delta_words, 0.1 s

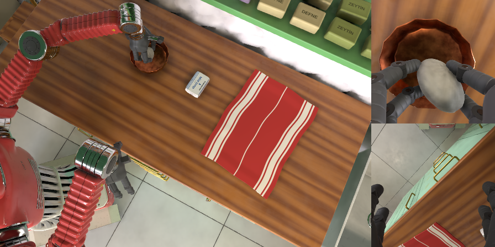R -199 903 92, 0 100 0, -29 0 96, 126, tips 18 -74 147, 18 74 147, -18 74 147, -18 -74 147. L -153 1078 563, 11 99 1, -22 3 -97, 31, tips 19 24 145, 18 -23 145, -18 -13 143, -18 16 144. Camera 1159, 0 97 25, 100 0 0

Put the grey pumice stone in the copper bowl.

R right 0 tipaway 0 L right 1 down 23 away 3 tipaway 0 close 15t500496500i500506499m500500501r500496499
